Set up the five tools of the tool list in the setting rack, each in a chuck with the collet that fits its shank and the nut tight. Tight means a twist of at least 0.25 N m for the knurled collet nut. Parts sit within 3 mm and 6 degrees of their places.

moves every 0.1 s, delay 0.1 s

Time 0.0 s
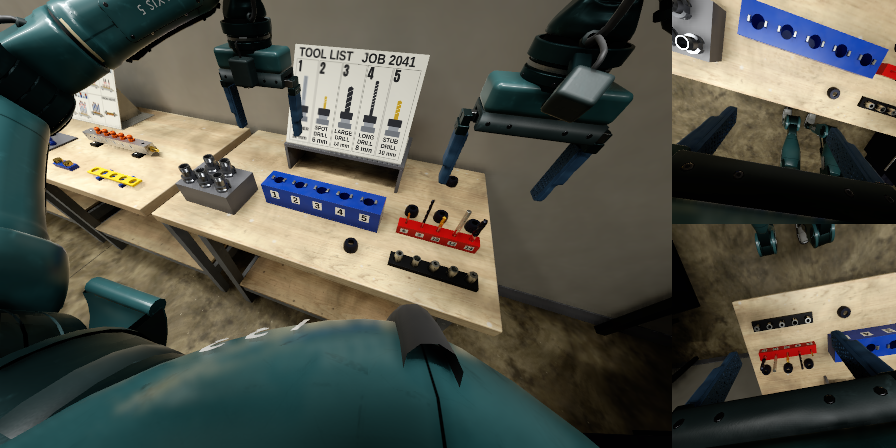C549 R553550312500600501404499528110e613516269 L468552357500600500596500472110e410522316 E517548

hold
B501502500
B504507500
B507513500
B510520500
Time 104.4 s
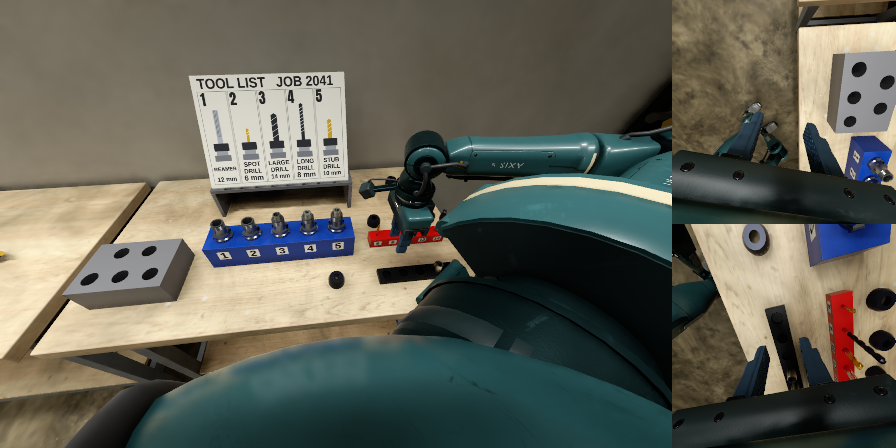C546 R538602334500600500489500599038e609536304 L373572276500600500517500599050e374534203 E460546

R541514503
R540514503
R540516502e509495468
R538518501
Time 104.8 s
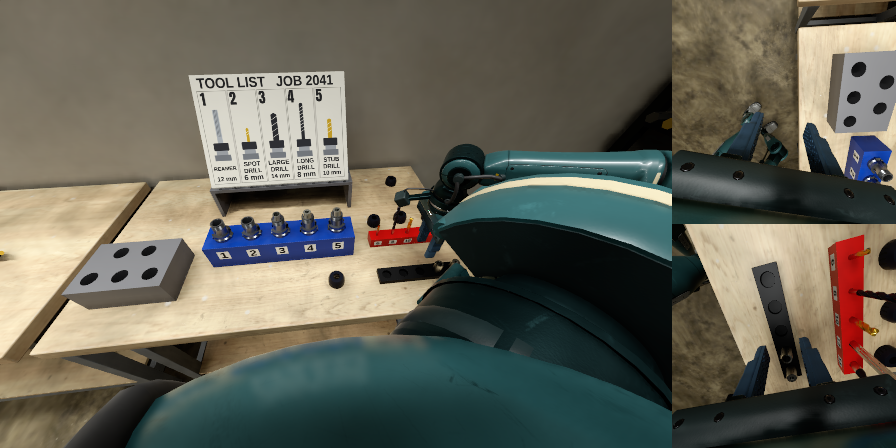C546 R553607335500600500489500599038e613534292 L373572276500600500517500599050e374534203 E460546

R527523501
R515527500
R505526500e499503506
R502522499
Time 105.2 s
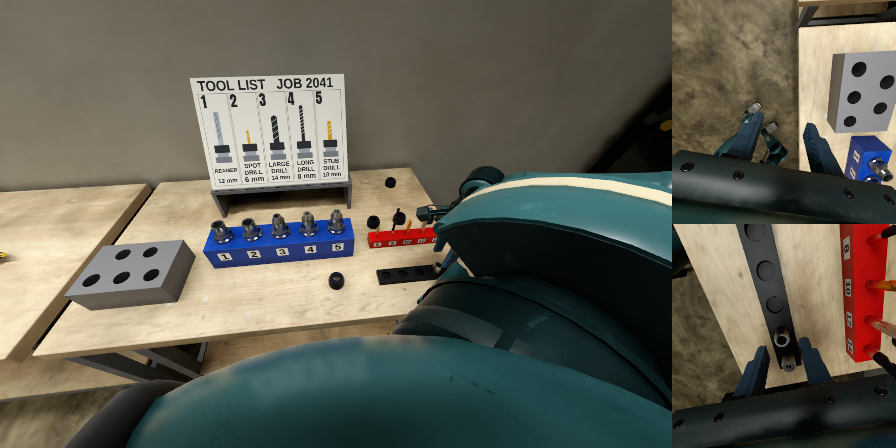C546 R566620336500600500489500599038e615535287 L373573276500600500517500599050e374535203 E460546

R500516499
R500510499
R500505500
hold
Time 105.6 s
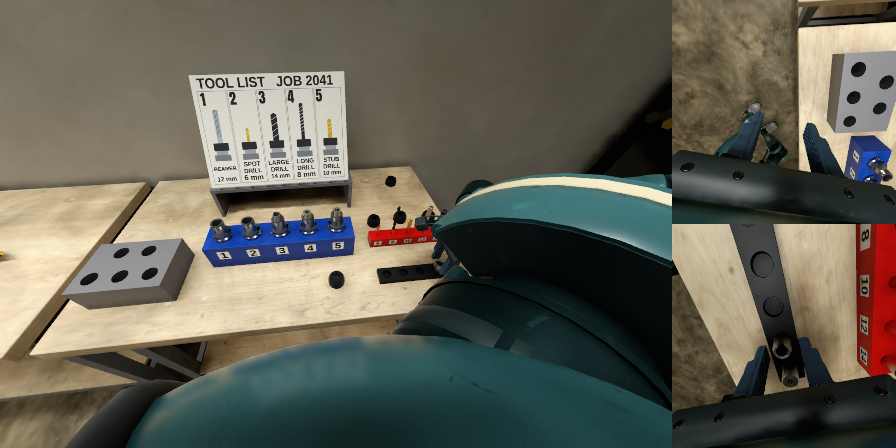C546 R566625335501600500490500599038e614534289 L373572276500600500517500599050e374534203 E460546

hold
R499500499500500500492
R498500499500500500462
R498500499
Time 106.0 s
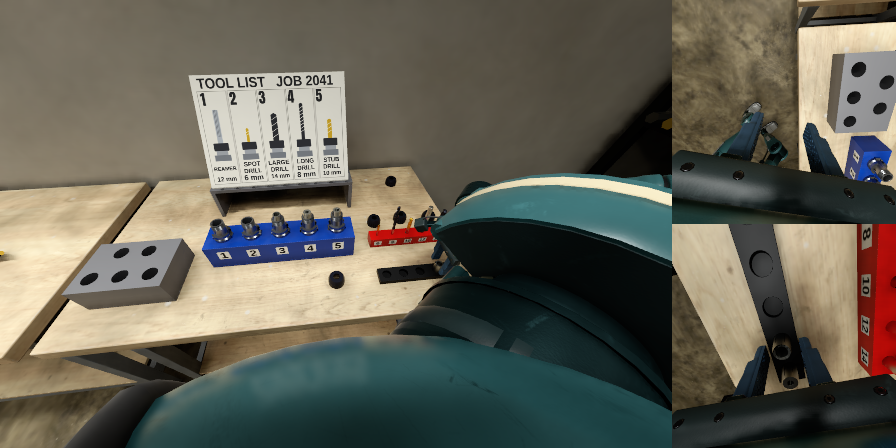C546 R566625335501600501490500599036e614534289 L373572276500600500517500599050e374534203 E460546

hold
hold
hold
hold
R500495499e500493501 Le500496499
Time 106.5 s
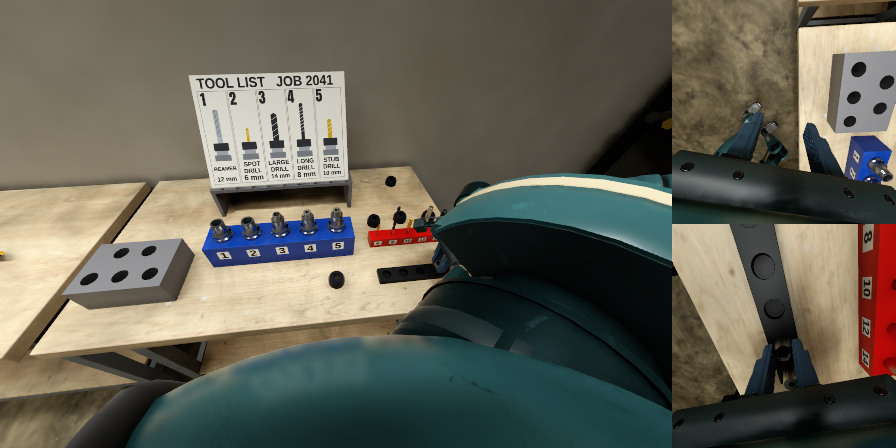C546 R565625335501600500490500599021e614534289 L373572276500600500517500599050e374534203 E460546

R499490499
R499484500
R498478500
R491471500
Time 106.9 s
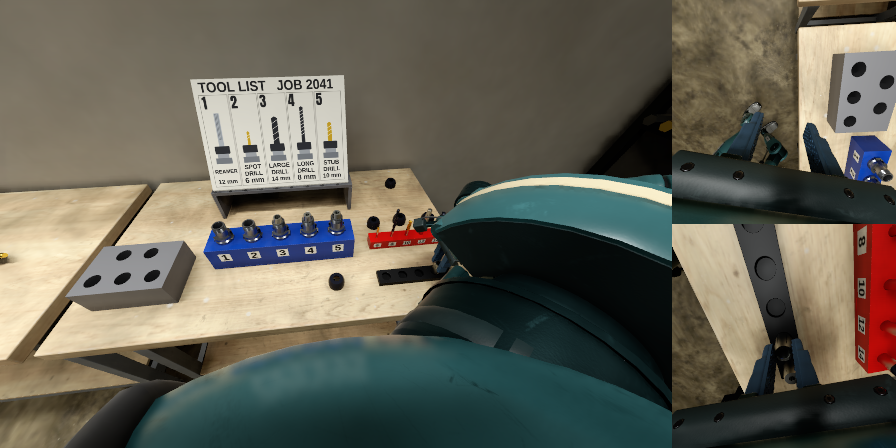C546 R567623333501600501490500599021e616534286 L375574274500600500517500599050e375535201 E460546

R482469501e500503501
R471472502
R464476501
R460479501
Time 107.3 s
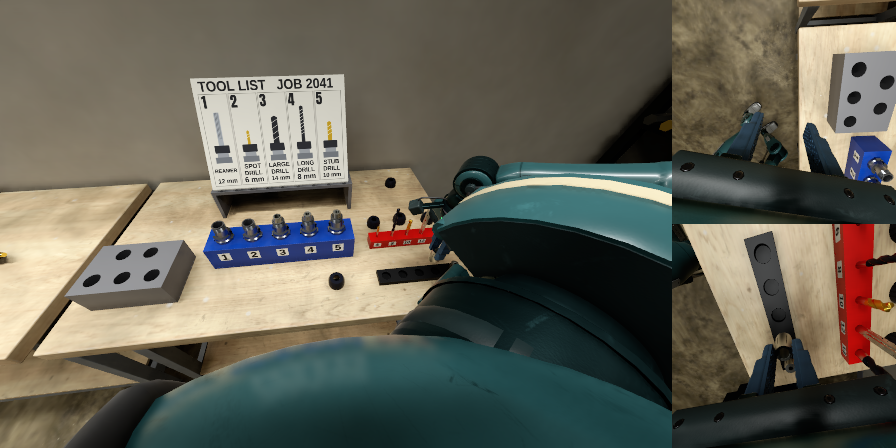C546 R555609335501600501490499599021e613535292 L373574276500600500517500599050e374535203 E460546

R459479500
R460480500
R460480500
R458480500
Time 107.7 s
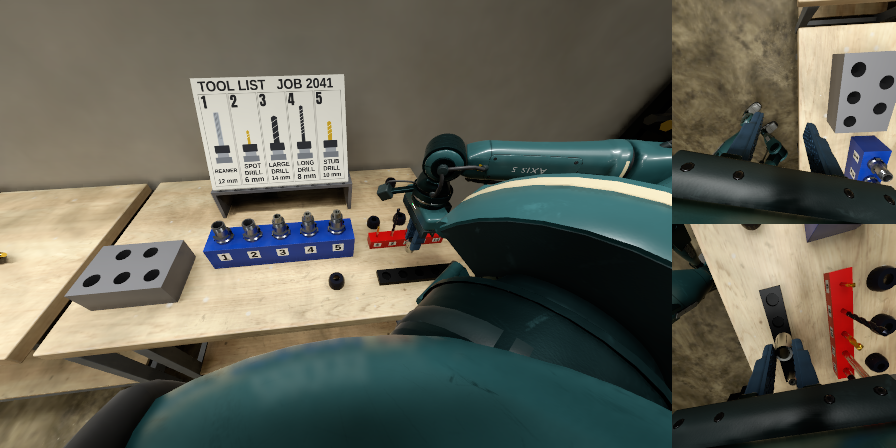C546 R540601335501600501490500599021e609537304 L373573276500600500517500599050e374535203 E460546

R458482501
R457484502
R458486502
R457488503
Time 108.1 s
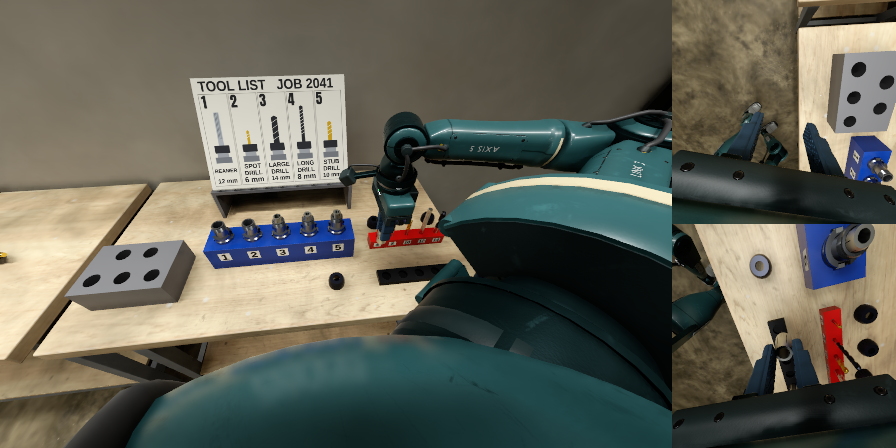C546 R520593336501600500490500599021e592539327 L373574276500600500517500599050e374535203 E460546

R456491504
R455494505e456497530
R455496506
R456498506
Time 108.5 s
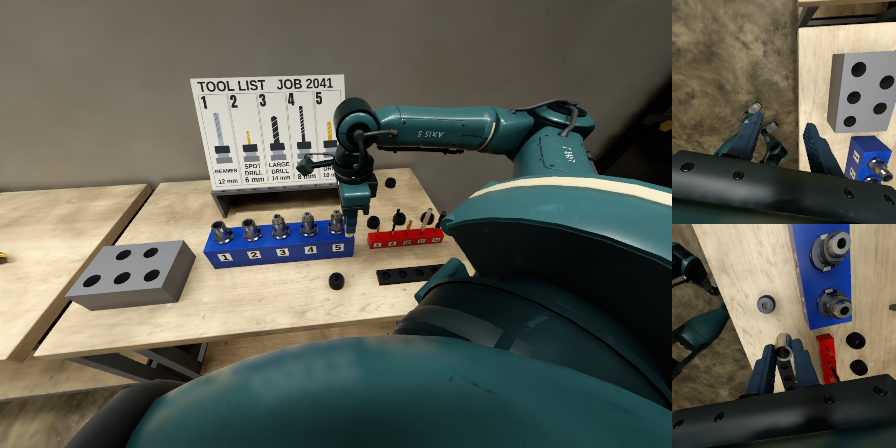C546 R502589336501600500490500599021e575539339 L375573274500600500517500599050e375533201 E460546

R456500506e456500518
R455499507
R455499507
R455499507
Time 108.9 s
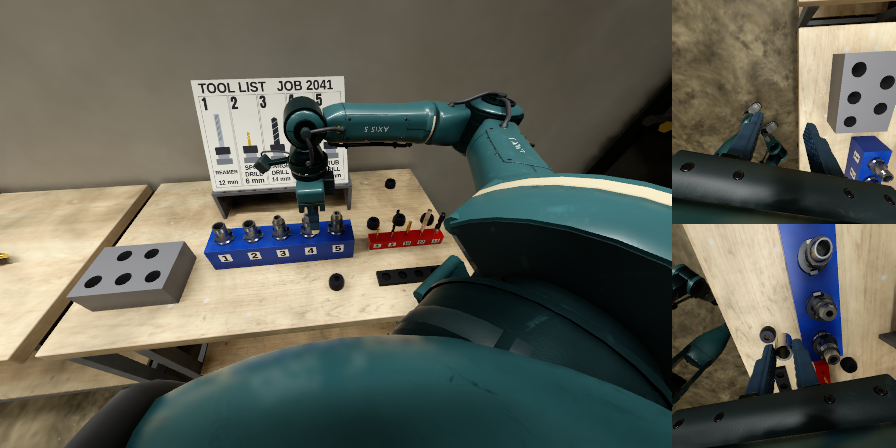C546 R483589338501600500490500599021e555540345 L375574274500600500517500599050e375535201 E460546

R455499507
R455499507
R455500507
R455500507
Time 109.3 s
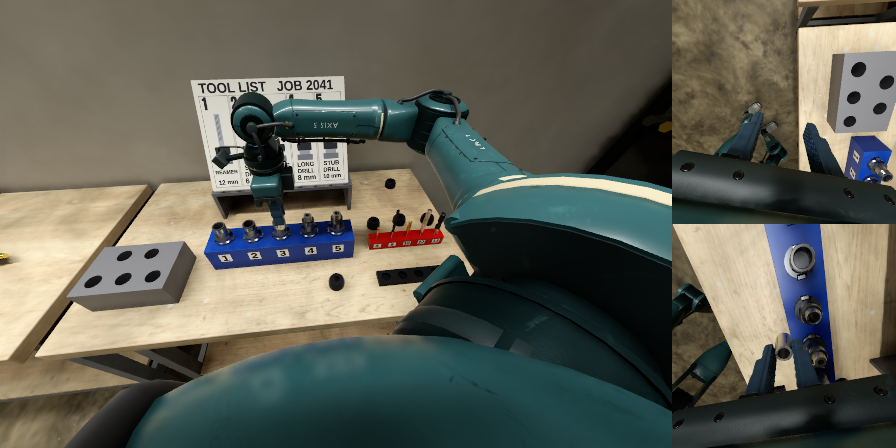C546 R463589342501600500490500599021e536540347 L375574274500600500517500599050e375535201 E460546

R455500508
R455501508
R456501508
R456500507
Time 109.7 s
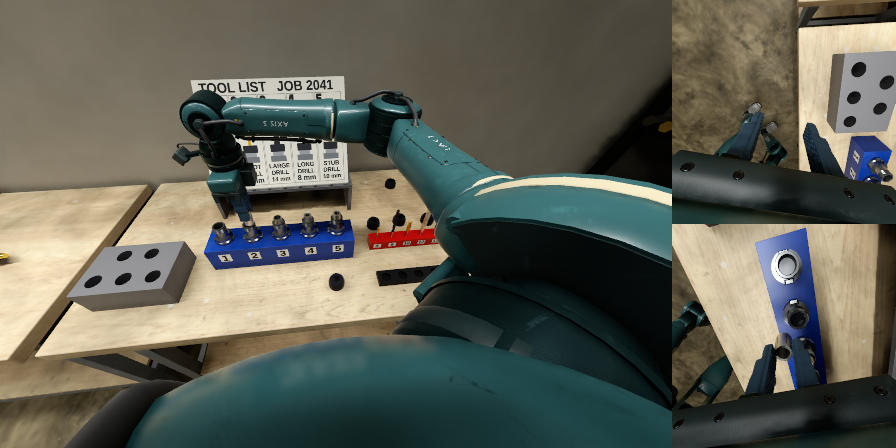C546 R444589345501600500490500599021e517540343 L375574274500600500517500599050e375535201 E460546

R458501506
R466503505
R475506504
R486508503
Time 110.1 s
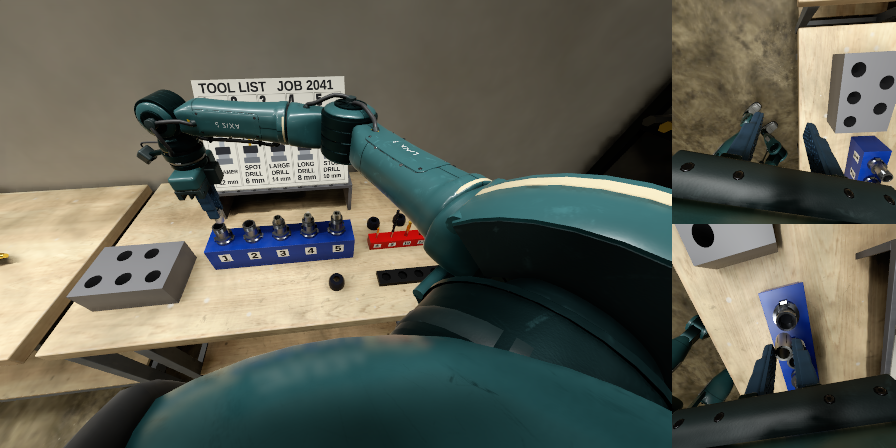C546 R428590347501600500490500599021e501540336 L375574274500600500517500599050e375535201 E460546

R496508502
R500505501
R501502500
hold
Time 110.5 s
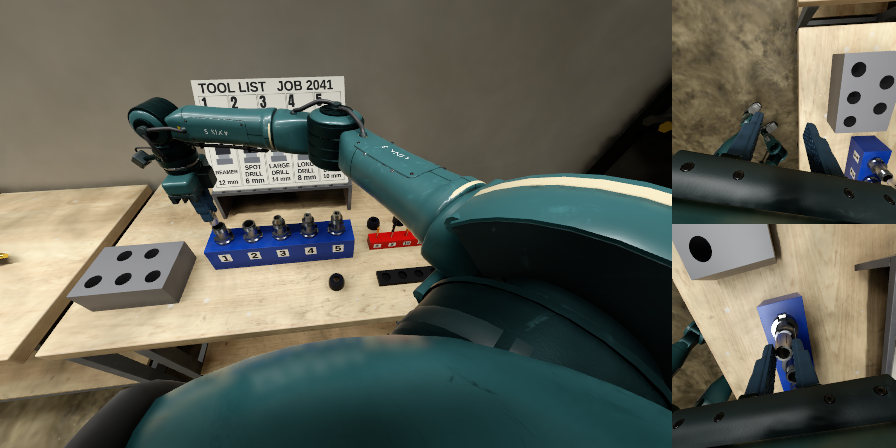C546 R425593347501600501490500599021e500541335 L375574274500600500517500599050e375535201 E460546

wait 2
R501501500
R501502501
R502503501
R502504501
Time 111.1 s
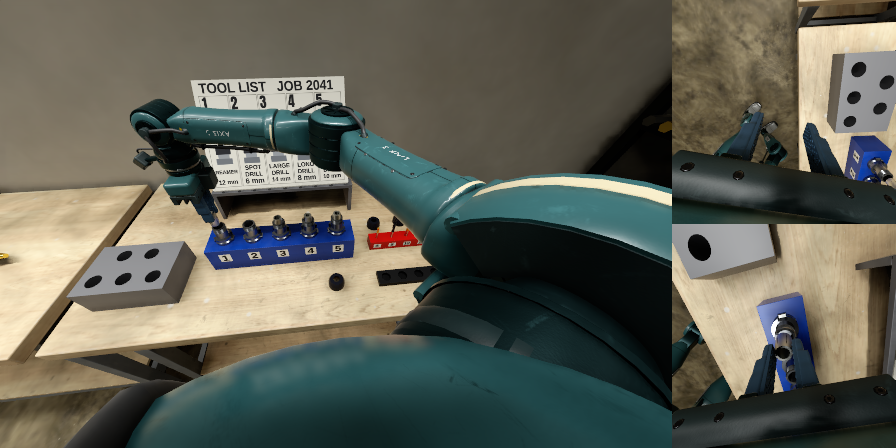C546 R426594348501600500490500599021e501541336 L375574274500600500517500599050e375535201 E460546

R501505500
R501505500
R501505500
R501505500
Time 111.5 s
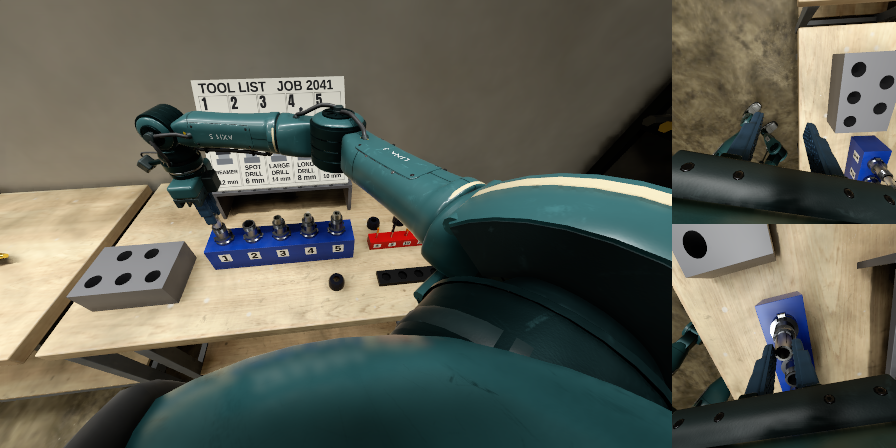C546 R426596348501600500490500599021e501542336 L375574274500600500517500599050e375535201 E460546

R500505500
R500505500
R500505500
R501506500
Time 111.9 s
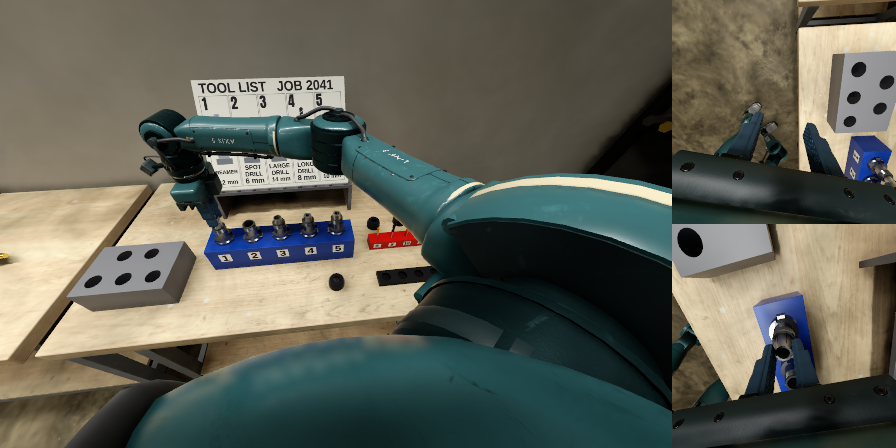C546 R426598348501600500490500599021e501543336 L375574274500600500517500599050e375535201 E460546

R501506500
R501505500
R501505500
R500505500
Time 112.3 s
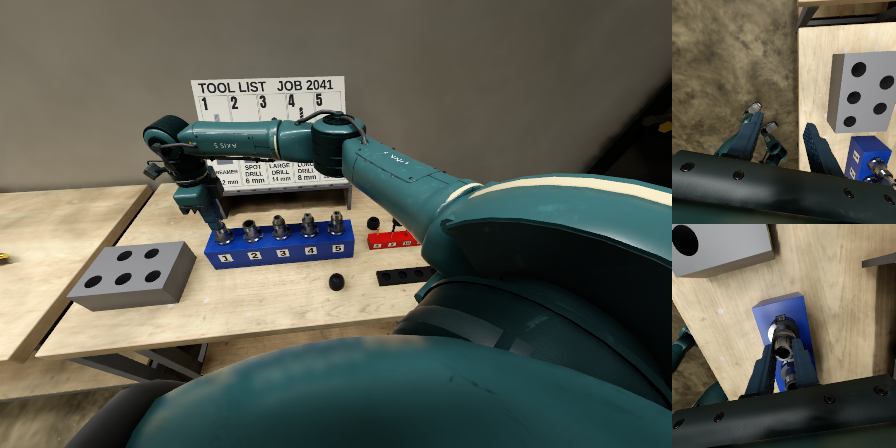C546 R426601348500600500490500599021e501545336 L375574274500600500517500599050e375535201 E460546

R500504500
R500503500
hold
hold
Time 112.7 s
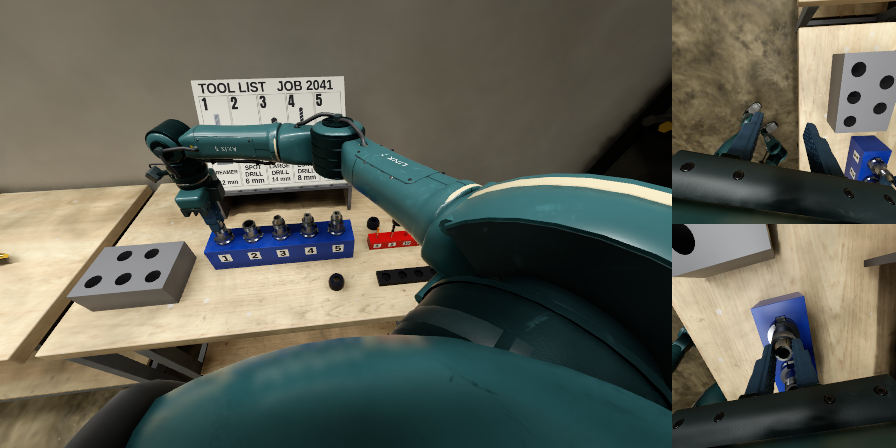C546 R426602348501600501490500599021e501545336 L375574274500600500517500599050e375535201 E460546

R500500500
hold
hold
hold
R500500500500500500517
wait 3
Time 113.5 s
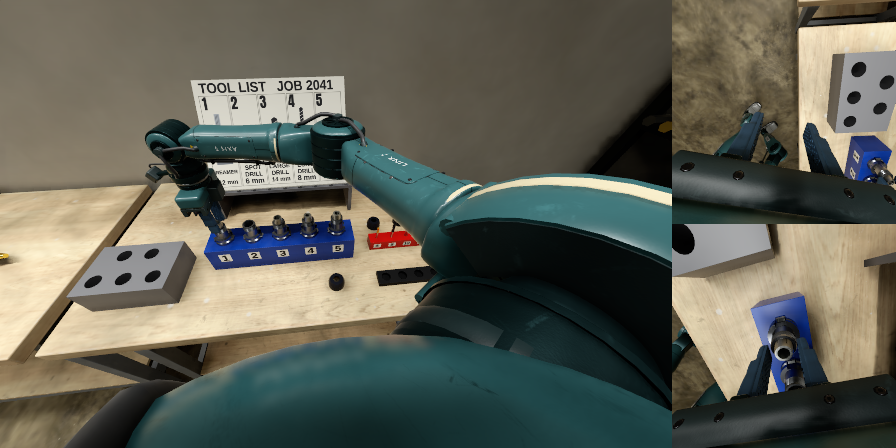C546 R426602348501600501490500599038e501545336 L375574274500600500517500599050e375535201 E460546

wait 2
R500497500
R501493500
R501486500
R503481500
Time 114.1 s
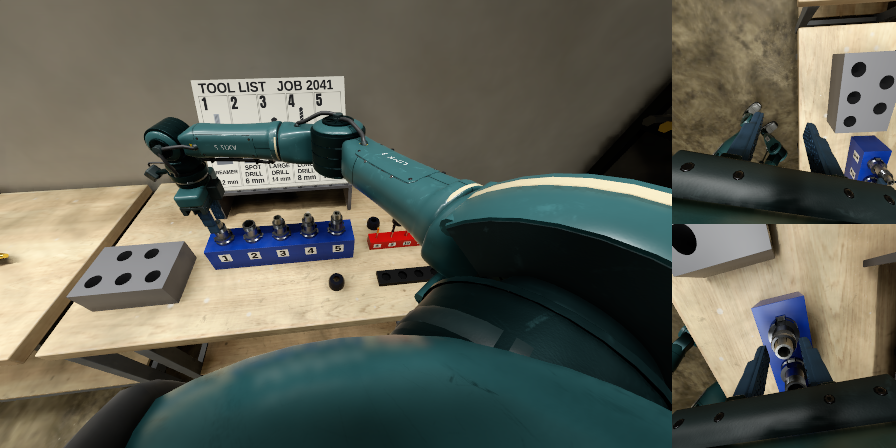C546 R427600348501600501490500599038e501544336 L375574274500600500517500599050e375535201 E460546

R513482497
R525486495
R536493493
R542499492
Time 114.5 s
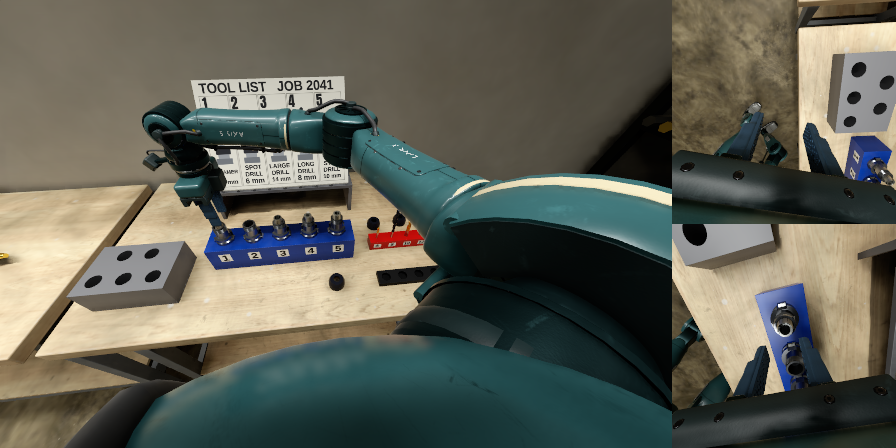C546 R434593346500600501490499599038e512541341 L375574274500600500517500599050e376535201 E460546

R545502492
R545501492
R545501491
R544501491
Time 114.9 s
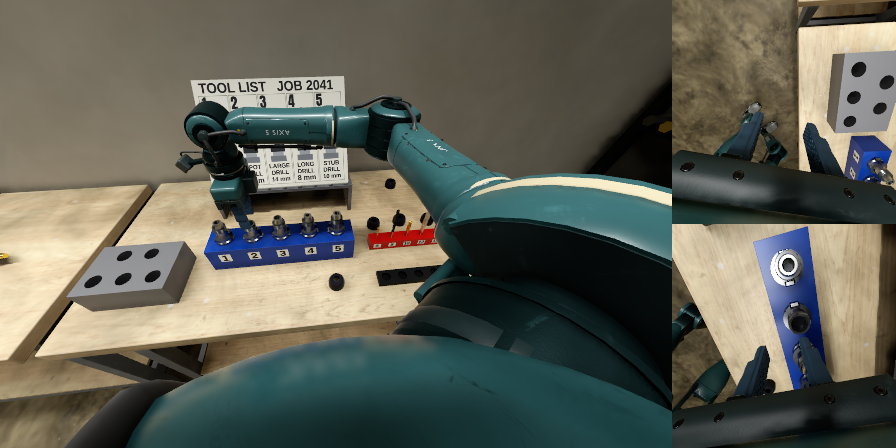C546 R451593343500600501490499599038e526542345 L375574274500600500517500599050e375535201 E460546

R544502492
R545503493
R545503494
R545502493
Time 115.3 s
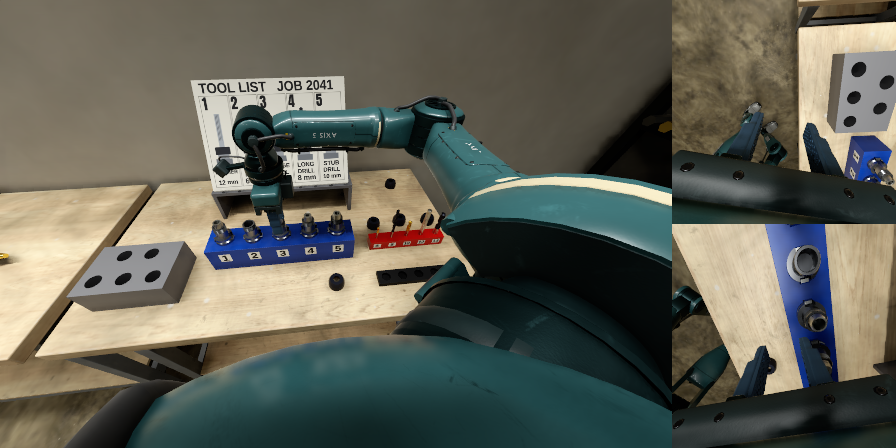C546 R472594339500600501490499599038e550543346 L375574274500600500517500599050e375535201 E460546

R544502491
R543502490
R544503491
R544503492
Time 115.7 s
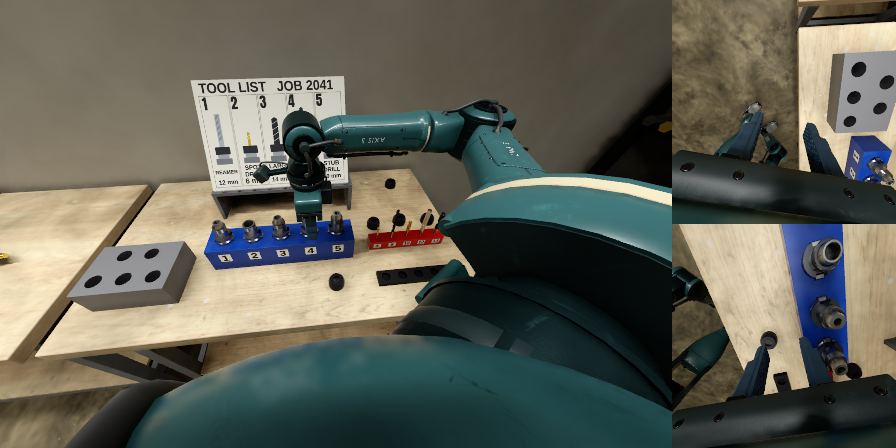C546 R491594336500600501490499599038e569543341 L375574274500600500517500599050e375535201 E460546

R544503493
R544504493
R544506495
R544507498
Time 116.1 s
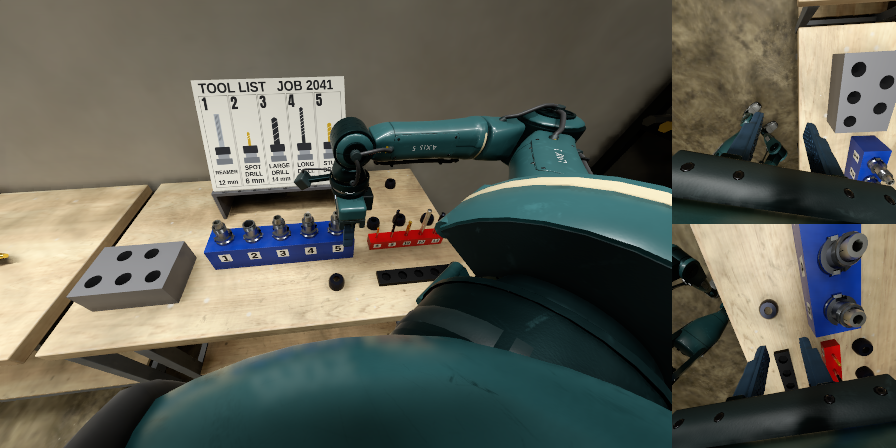C546 R510596332500600501490499599038e588541330 L375574274500600500517500599050e375535201 E460546

R545509499
R544510499
R544511500
R544511501e529492455
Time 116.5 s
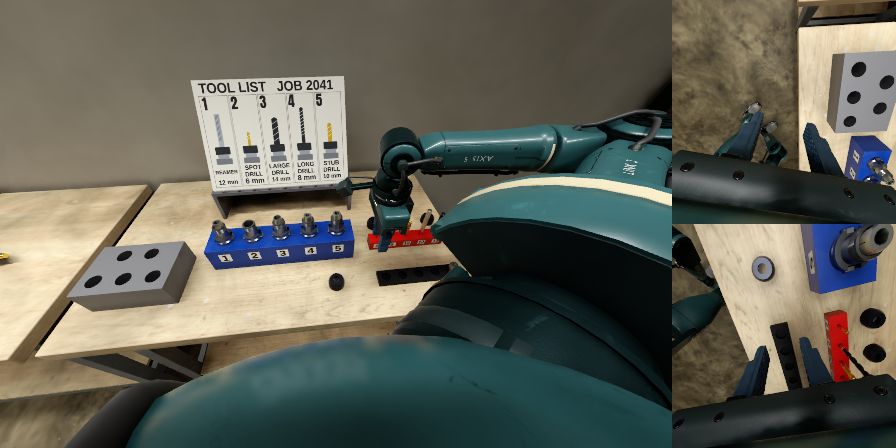C546 R529600332500600501490499599038e605537313 L375574274500600500517500599050e375535201 E460546

R544512502 Le500500500
R543512502e520492458
R543512503
R542514503
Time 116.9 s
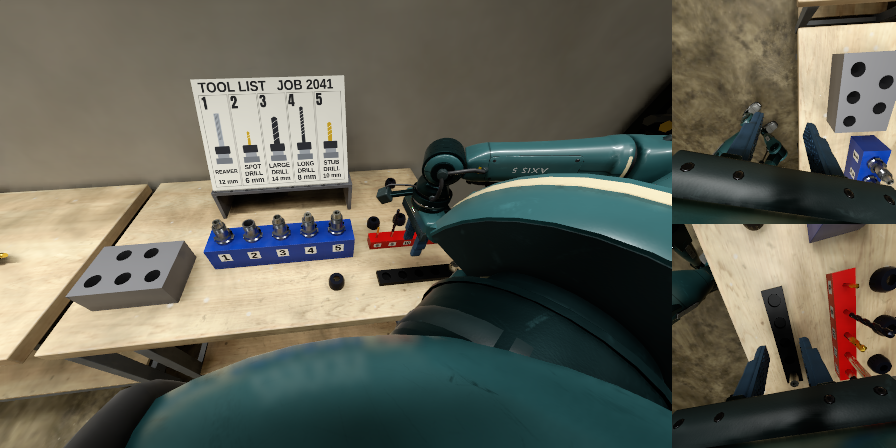C546 R549605333500600501490500599038e614532294 L375574274500600500517500599050e375534201 E460546

R543514503
R542513503
R543514503e504495473
R541516502
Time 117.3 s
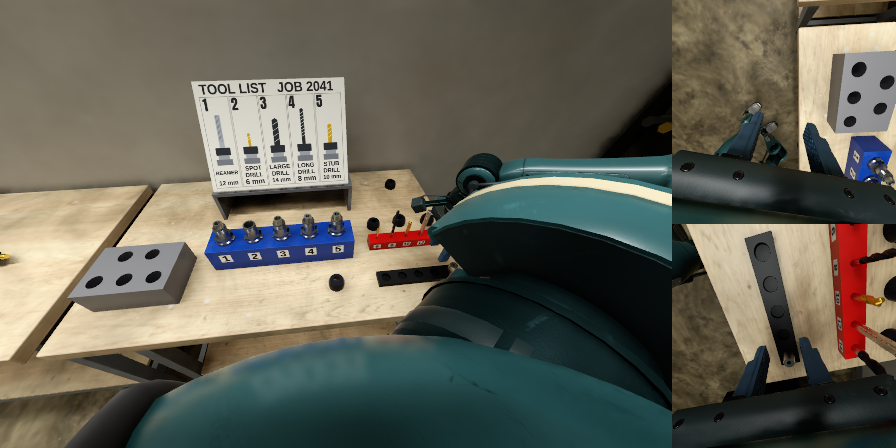C546 R565611334500600500490500599038e616530284 L375575274500600500517500599050e375535201 E460546

R530521502
R517526502
R508527501e500506509
R503523499
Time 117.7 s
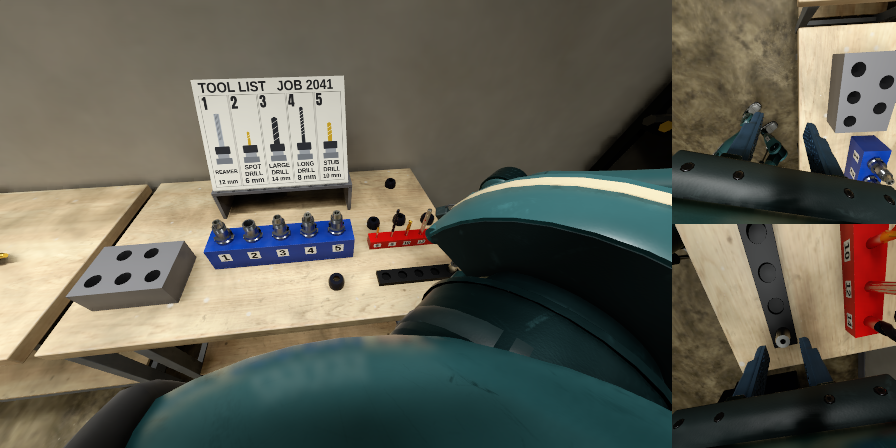C546 R578621335500600500489500599038e617529280 L375574274500600500517500599050e375534201 E460546

R500516499
R500510499
R500505500
hold
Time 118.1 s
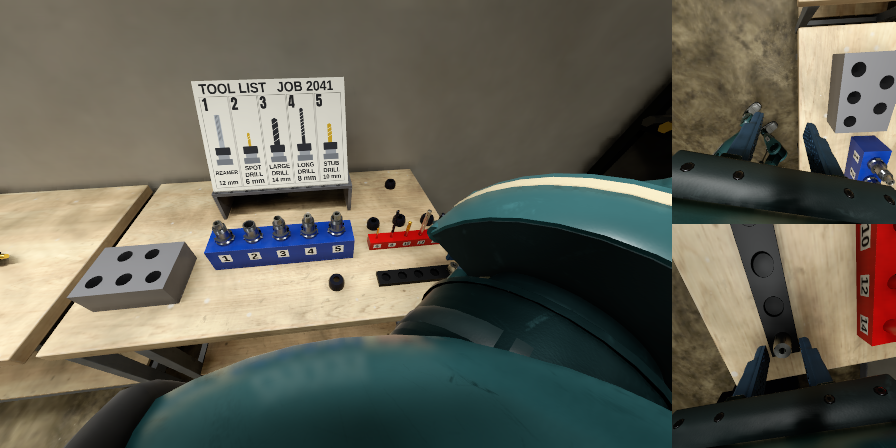C546 R579628334501600500490500599038e617531283 L375575274500600500517500599050e375535201 E460546

hold
hold
R499499500500500500492
R498500499500500500462
hold
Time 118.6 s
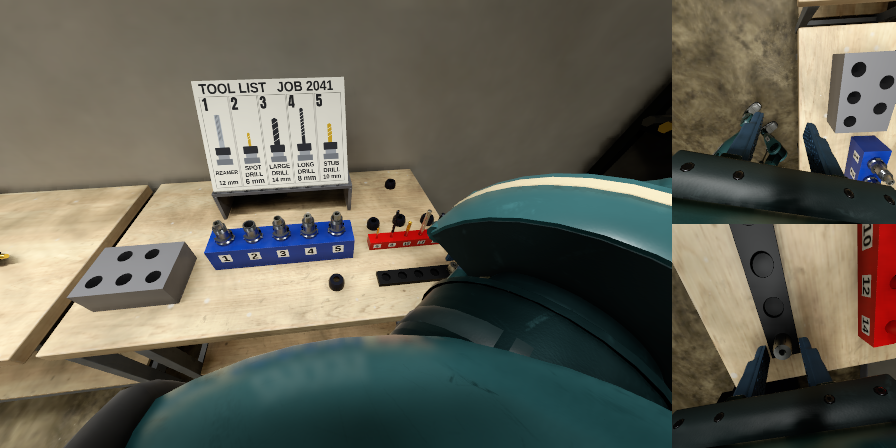C546 R578628334501600501490500599028e617531283 L375575274500600500517500599050e375535201 E460546

hold
hold
hold
hold
R500495500e501504493
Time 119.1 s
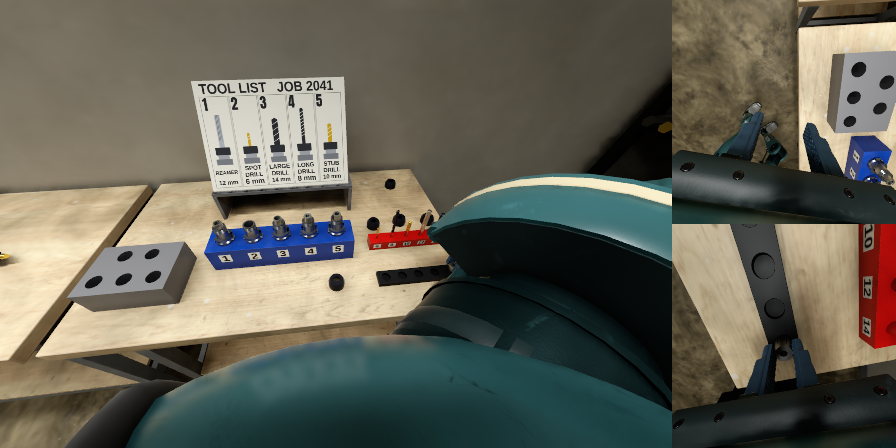C546 R578628334501600501490500599021e617531283 L375575274500600500517500599050e375535201 E460546

R501489500
R500481499
R498475499
R488471499
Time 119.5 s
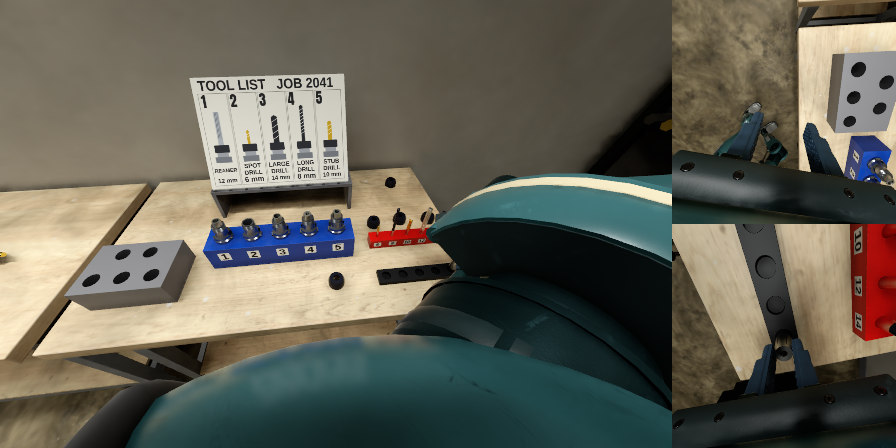C546 R576621336501600501490499599021e615530282 L373573276500600500517500599050e374534203 E460546

R477470500
R467474500e499504511
R460481499
R457483499
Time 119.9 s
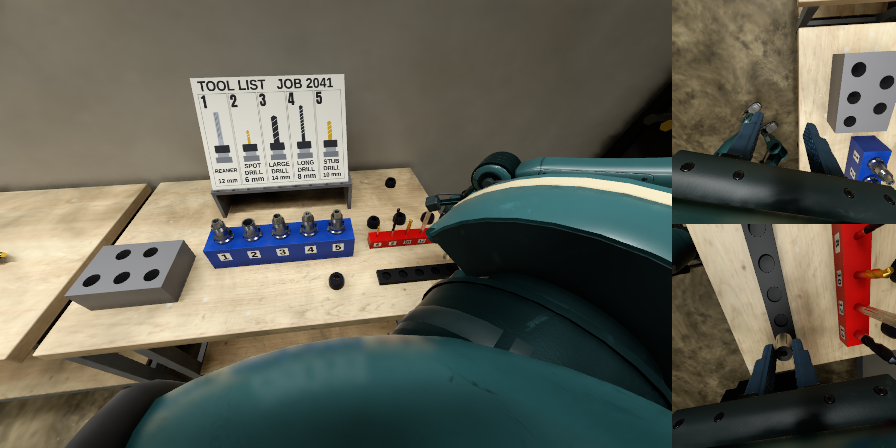C546 R566609336501600501490500599021e615529282 L373573276500600500517500599050e374535203 E460546

R458483499
R457483500
R457483501
R457483501
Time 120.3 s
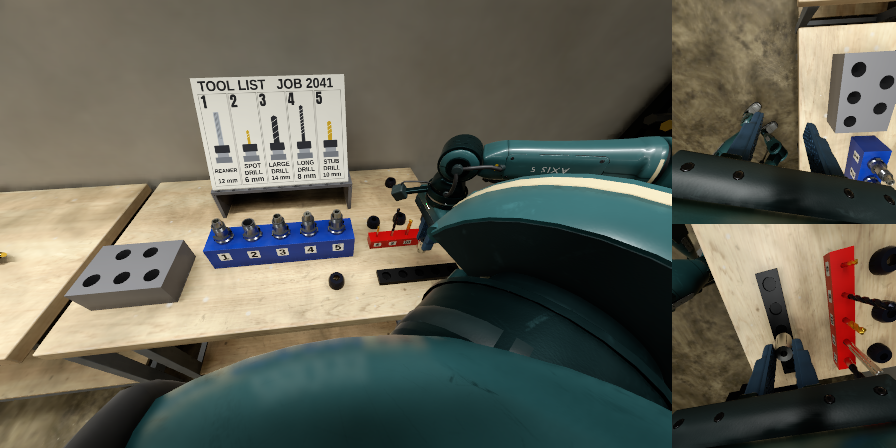C546 R545601336501600501490499599021e611533300 L373573276500600500517500599050e374535203 E460546

R457483499
R458483499
R458484500
R457485502
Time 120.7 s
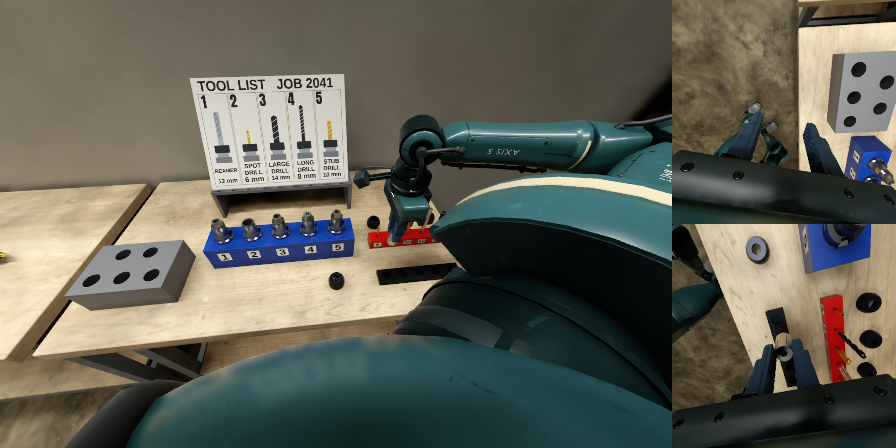C546 R526594335501600500490500599021e600538319 L373573276500600500517500599050e374535203 E460546

R456486504
R455489505e458505538
R455492506
R455495507
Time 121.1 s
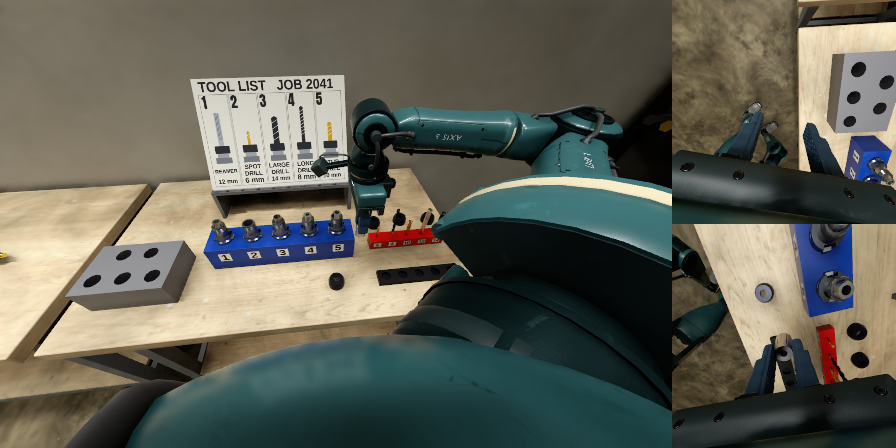C546 R509589336501600500490500599021e584541334 L375573274500600500517500599050e375534201 E460546

R457498508e457503524
R456499509
R455499510
R455500510
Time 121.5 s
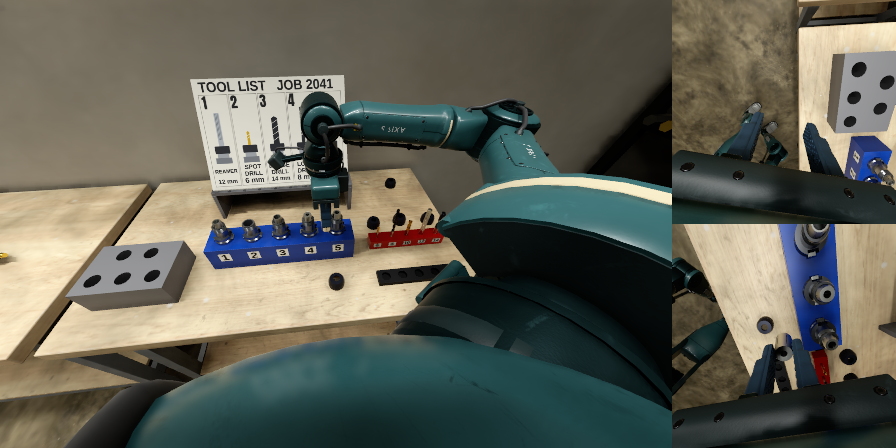C546 R489588339501600500490500599021e564542343 L375574274500600500517500599050e375534201 E460546

R455499511
R455499511
R455500510
R455501509e457497502
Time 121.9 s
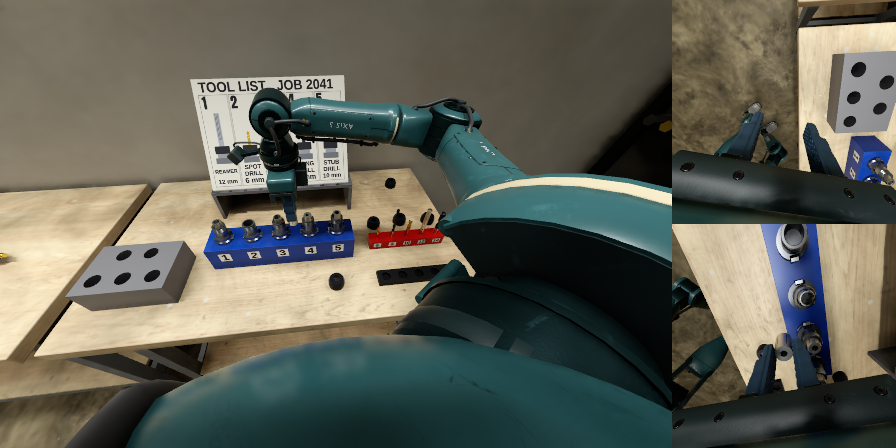C546 R470588344501600500490500599021e544543347 L375574274500600500517500599050e375535201 E460546

R456500509
R457499509
R460499509
R467502508
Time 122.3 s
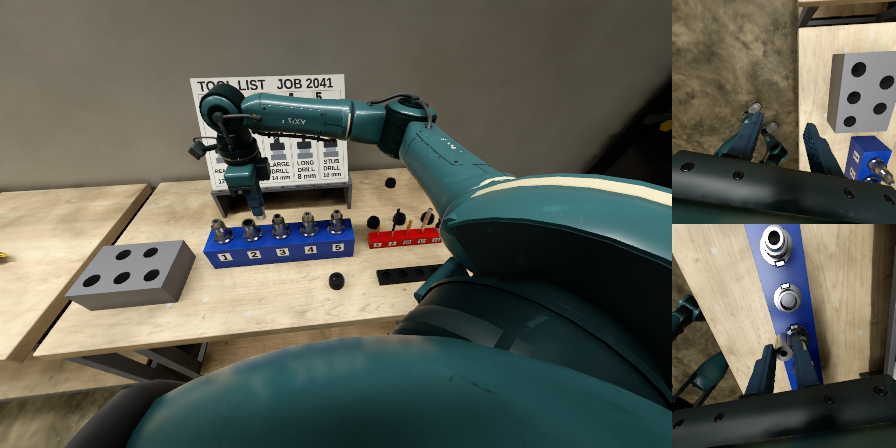C546 R452588349501600500490500599021e528542348 L373574276500600500517500599050e374535203 E460546

R475506506
R487509504
R495509502
R500505501
